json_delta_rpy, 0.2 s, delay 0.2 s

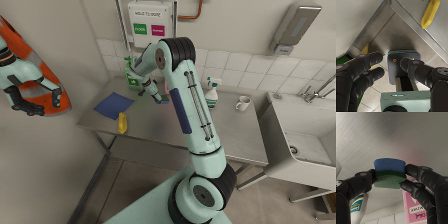R 660 -356 160, 4 -39 -92, 100 4 3, 41, tips 0 -35 177, 15 31 178, -15 26 178. L 573 150 444, 0 0 -100, 0 -100 0, 29, tips 0 26 177, 15 -25 178, -15 -25 178. Camera 36 -41 817, 55 -35 -76, -54 -84 0

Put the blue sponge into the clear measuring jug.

{"right": {"position": {"x": -35.4, "y": -11.3, "z": 25.6}, "rotation": {"roll": 8.1, "pitch": 0.3, "yaw": -1.1}, "grip": 0.18, "index": {"index_x": 0.0, "index_y": 1.0, "index_z": -0.5}}, "left": {"position": {"x": 0.0, "y": 0.1, "z": 0.0}}}
